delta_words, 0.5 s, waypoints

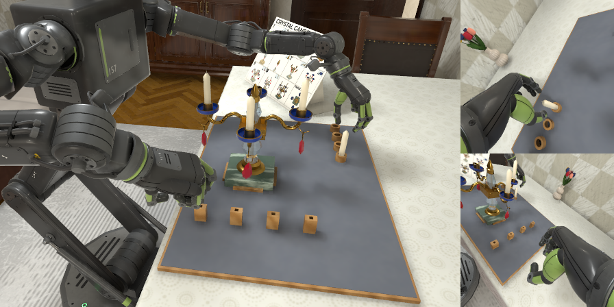R -77 399 476, 0 96 27, 95 -9 29, 26, tips 16 18 106, 16 75 107, 6 43 74, -10 40 66, -22 39 60. L 339 481 907, 0 100 0, -73 0 68, 42, tips 15 -19 125, 24 -75 126, 6 -76 125, -10 -41 66, -21 -39 60. Base. Camera 616, 1 54 84, 100 -1 0

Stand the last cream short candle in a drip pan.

R right 0 tipaway 0 open 1t500500500m500500500r500500500l500500500 L right 2 down 48 near 1 close 1t500500499i500499499r500500500l500500499 B500500500
